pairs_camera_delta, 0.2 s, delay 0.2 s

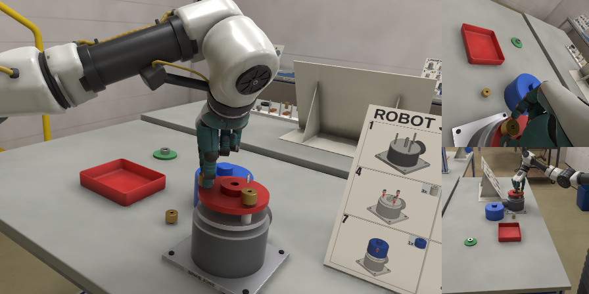R -23 44 572, -8 94 34, -16 -35 92, 17, tips 17 24 124, 16 67 125, 7 45 63, -10 42 57, -22 42 51. Base. Camera 387, 8 -94 -33

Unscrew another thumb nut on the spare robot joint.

position x=+1 y=+0 z=+0 rotation rx=-0.5 ry=+4.8 rz=+1.3 grip=+1 thumb thumb_x=-2 thumb_y=+0 thumb_z=+0 index index_x=-1 index_y=+3 index_z=+0 middle middle_x=-1 middle_y=-1 middle_z=+9 ring ring_x=+0 ring_y=-2 ring_z=+8 little little_x=+1 little_y=-2 little_z=+7 | base forward=+0 left=+0 turn_left=+0.0
